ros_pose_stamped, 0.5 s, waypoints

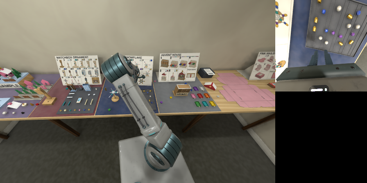R 574 46 76, 0 0 -100, -99 -15 0, 20. Base. Camera 0 134 713, 65 -14 -75, -21 -98 0
pose: {position: {x: 0.5744, y: 0.0464, z: 0.0764}, orientation: {x: -0.757, y: 0.653, z: 0.001, w: 0.001}}
gripper: {position: 0.0204}
base: {forward: 0.0000, left: 0.0000, turn_left: 0.000}

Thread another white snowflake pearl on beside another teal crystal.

pose: {position: {x: 0.5811, y: 0.0005, z: 0.0394}, orientation: {x: -0.825, y: 0.565, z: 0.003, w: 0.001}}
base: {forward: 0.0002, left: 0.0000, turn_left: 0.000}
